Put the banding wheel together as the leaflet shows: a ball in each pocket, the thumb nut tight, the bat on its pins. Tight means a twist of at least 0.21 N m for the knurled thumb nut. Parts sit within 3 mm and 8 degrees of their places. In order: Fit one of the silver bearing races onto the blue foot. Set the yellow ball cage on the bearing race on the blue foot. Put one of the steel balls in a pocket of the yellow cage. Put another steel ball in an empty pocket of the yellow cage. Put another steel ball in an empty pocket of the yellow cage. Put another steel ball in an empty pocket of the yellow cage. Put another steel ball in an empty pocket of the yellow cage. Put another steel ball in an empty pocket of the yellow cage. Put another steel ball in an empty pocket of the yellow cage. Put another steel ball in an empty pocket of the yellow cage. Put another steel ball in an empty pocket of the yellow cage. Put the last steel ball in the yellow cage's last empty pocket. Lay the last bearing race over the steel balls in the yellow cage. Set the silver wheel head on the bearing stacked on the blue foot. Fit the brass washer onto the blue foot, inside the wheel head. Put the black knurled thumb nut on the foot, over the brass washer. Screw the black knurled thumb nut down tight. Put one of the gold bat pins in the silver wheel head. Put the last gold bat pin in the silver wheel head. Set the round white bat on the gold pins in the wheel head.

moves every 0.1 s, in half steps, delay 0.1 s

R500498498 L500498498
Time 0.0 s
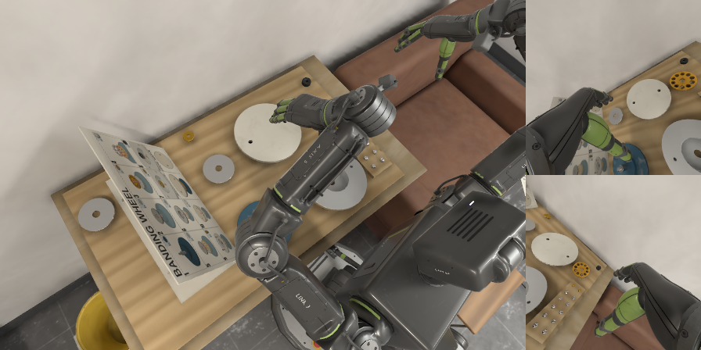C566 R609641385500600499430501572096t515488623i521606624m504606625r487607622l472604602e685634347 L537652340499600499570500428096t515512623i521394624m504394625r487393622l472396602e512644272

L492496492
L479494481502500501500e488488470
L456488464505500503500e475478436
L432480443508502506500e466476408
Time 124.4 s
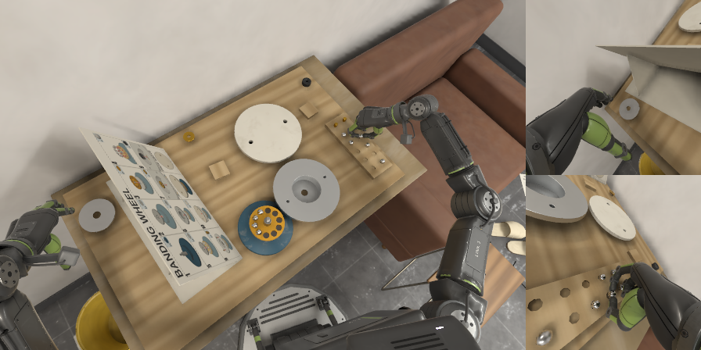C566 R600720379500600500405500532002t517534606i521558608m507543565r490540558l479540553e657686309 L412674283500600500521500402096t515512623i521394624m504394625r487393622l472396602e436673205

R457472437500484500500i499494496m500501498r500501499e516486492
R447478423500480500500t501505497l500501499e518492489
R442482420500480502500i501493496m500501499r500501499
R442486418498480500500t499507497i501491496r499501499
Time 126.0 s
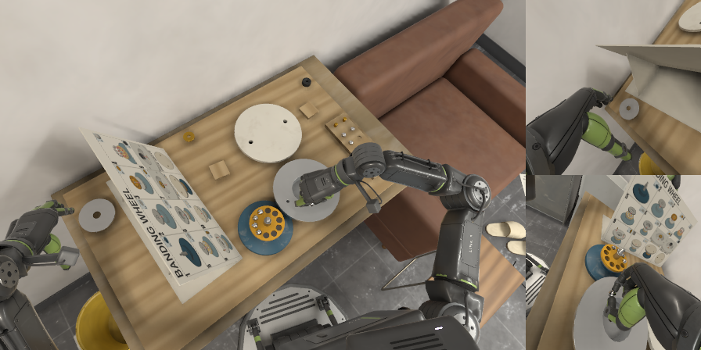C566 R547706310500600500404501471003t519533606i518558608m507545563r490543556l478542551e641678314 L412674282500600500521500402096t515512623i521394624m504394625r487393622l472396602e436673205

R427486432498480500500
R420484440500478502500
R419488449500478502500e404484506
R425500459500482500500e416490501
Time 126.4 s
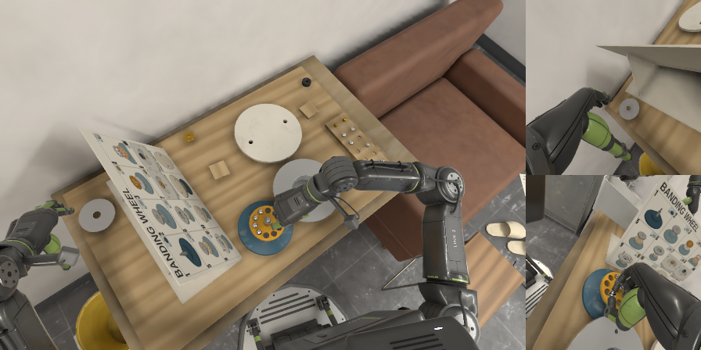C566 R527704296501600500411501454003t519533606i518558608m507545563r490543556l478542551e622675317 L412674282500600500521500402096t515512623i521394624m504394625r487393622l472396602e436673205

R440514468500488502500e432502499
R466526482500494502500e467514500
R492528494e488516501
R502518500e502510501
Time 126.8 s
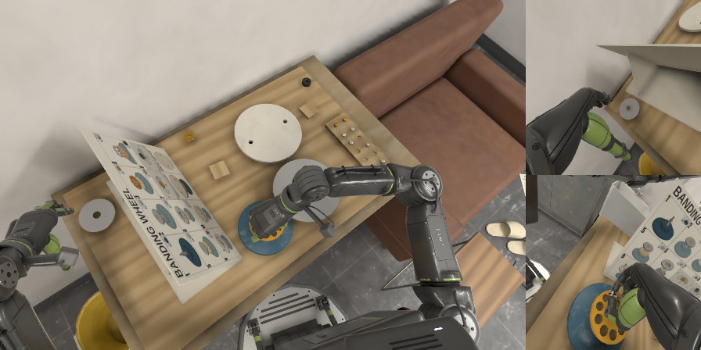C566 R521709293501600500413501450003t519533606i518558608m507545563r490543556l478542551e613677317 L412674282500600500521500402096t515512623i521394624m504394625r487393622l472396602e436673205

hold
hold
hold
R502504500
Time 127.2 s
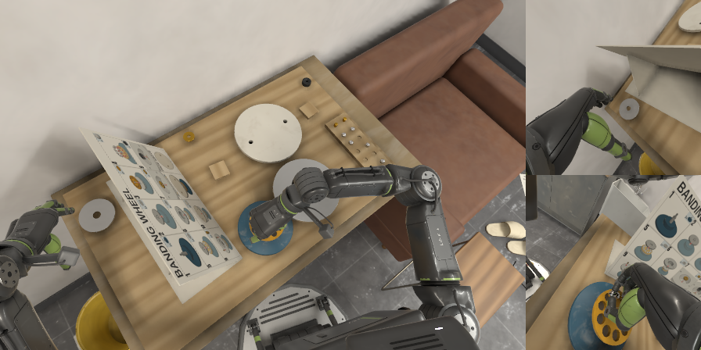C566 R521709293500600500413500450003t519533606i518558608m507545563r490543556l478542551e613677317 L412674282500600500521500402096t515512623i521394624m504394625r487393622l472396602e436673205

R502510501
R502512501
R500510500t500509495i502490494
R500506500t500503498i501496498
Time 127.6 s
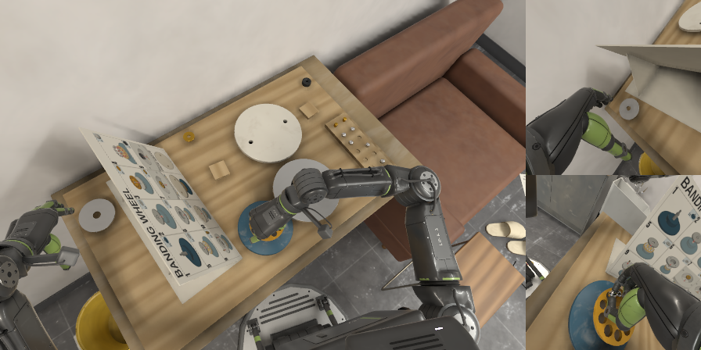C566 R521712294500600500413500450003t519533606i518558608m507545563r490543556l478542551e613678317 L412674282500600500521500402096t515512623i521394624m504394625r487393622l472396602e436673205

Rt500499500i500501500
Rt500496500i500503500
Rt500494500i499505499
Rt499494501i499507499m500499505r500498503l500498504
